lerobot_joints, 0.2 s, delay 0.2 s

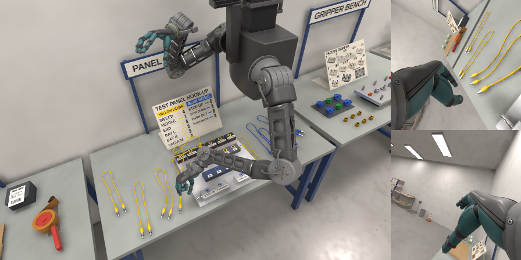R joints 58 12 -35 133 27 -82 47, 440 58 737, 47 60 -65, 63 28 72, 96, tips 15 -12 123, 21 106 124, 4 106 125, -13 107 122. L joints 6 46 -51 111 -21 -67 57, 449 270 138, 19 40 -90, -98 8 -17, 14, tips 15 -26 124, 15 -68 125, 7 -43 74, -10 -40 66. Torso joints 568. Base. Camera 481 895 1109, -14 -72 -68, -96 27 -9
{"right_j1.pos": 58.5, "right_j2.pos": 12.0, "right_j3.pos": -34.7, "right_j4.pos": 133.5, "right_j5.pos": 27.2, "right_j6.pos": -81.6, "right_j7.pos": 47.0, "right_grip.pos": 100, "right_thumb_x.pos": 15.0, "right_thumb_y.pos": -12.0, "right_thumb_z.pos": 123.1, "right_index_x.pos": 21.1, "right_index_y.pos": 105.7, "right_index_z.pos": 124.2, "right_middle_x.pos": 4.0, "right_middle_y.pos": 106.2, "right_middle_z.pos": 125.3, "right_ring_x.pos": -12.5, "right_ring_y.pos": 106.7, "right_ring_z.pos": 121.6, "left_j1.pos": 5.5, "left_j2.pos": 46.0, "left_j3.pos": -50.6, "left_j4.pos": 110.7, "left_j5.pos": -21.0, "left_j6.pos": -67.3, "left_j7.pos": 56.9, "left_grip.pos": 15, "left_thumb_x.pos": 15.2, "left_thumb_y.pos": -26.4, "left_thumb_z.pos": 124.4, "left_index_x.pos": 14.9, "left_index_y.pos": -67.9, "left_index_z.pos": 125.5, "left_middle_x.pos": 6.7, "left_middle_y.pos": -43.4, "left_middle_z.pos": 73.8, "left_ring_x.pos": -10.4, "left_ring_y.pos": -40.3, "left_ring_z.pos": 65.7, "t1.pos": 567.7, "forward.pos": 0.0, "left.pos": 0.0, "turn_left.pos": 0.0}

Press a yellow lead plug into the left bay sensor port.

{"right_j1.pos": 58.5, "right_j2.pos": 12.0, "right_j3.pos": -34.7, "right_j4.pos": 133.5, "right_j5.pos": 27.2, "right_j6.pos": -81.5, "right_j7.pos": 47.0, "right_grip.pos": 100, "right_thumb_x.pos": 14.9, "right_thumb_y.pos": -11.9, "right_thumb_z.pos": 123.1, "right_index_x.pos": 21.1, "right_index_y.pos": 105.6, "right_index_z.pos": 124.3, "right_middle_x.pos": 3.9, "right_middle_y.pos": 106.2, "right_middle_z.pos": 125.3, "right_ring_x.pos": -12.6, "right_ring_y.pos": 106.7, "right_ring_z.pos": 121.6, "left_j1.pos": 11.4, "left_j2.pos": 35.9, "left_j3.pos": -57.2, "left_j4.pos": 96.9, "left_j5.pos": -28.9, "left_j6.pos": -73.1, "left_j7.pos": 46.4, "left_grip.pos": 15, "left_thumb_x.pos": 15.5, "left_thumb_y.pos": -26.6, "left_thumb_z.pos": 124.1, "left_index_x.pos": 14.6, "left_index_y.pos": -67.2, "left_index_z.pos": 125.4, "left_middle_x.pos": 6.6, "left_middle_y.pos": -43.7, "left_middle_z.pos": 74.1, "left_ring_x.pos": -10.4, "left_ring_y.pos": -40.3, "left_ring_z.pos": 65.2, "t1.pos": 567.6, "forward.pos": -0.1, "left.pos": 0.0, "turn_left.pos": 0.0}
